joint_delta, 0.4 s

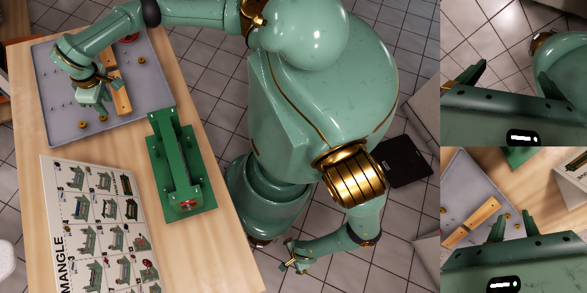R joints 89 36 -65 87 136 -141 -54, 543 -221 1029, -1 1 -100, 41 91 0, 37. L joints -18 20 -17 56 28 -30 14, 75 343 424, 1 1 -100, 0 -100 -1, 110. Torso joints 300. Base. Camera 402 331 1765, -15 -39 -91, -94 35 1

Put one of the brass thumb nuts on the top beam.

R374472643369322494083500 L499500500501500500500500 B500500500
